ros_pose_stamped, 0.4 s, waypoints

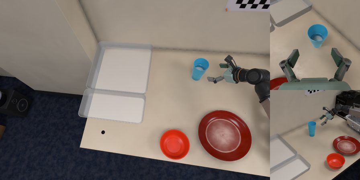R 842 398 172, 43 59 -68, 81 -59 1, 96. Base. Camera 311 647 1069, 39 16 -91, 15 -98 -11
pose: {position: {x: 0.8422, y: 0.3980, z: 0.1725}, orientation: {x: -0.816, y: -0.418, z: -0.356, w: 0.179}}
gripper: {position: 0.0960}
base: {forward: 0.0000, left: 0.0000, turn_left: 0.000}

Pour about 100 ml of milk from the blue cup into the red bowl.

pose: {position: {x: 0.8547, y: 0.4010, z: 0.1624}, orientation: {x: -0.814, y: -0.410, z: -0.366, w: 0.185}}
base: {forward: 0.0000, left: 0.0003, turn_left: 0.000}
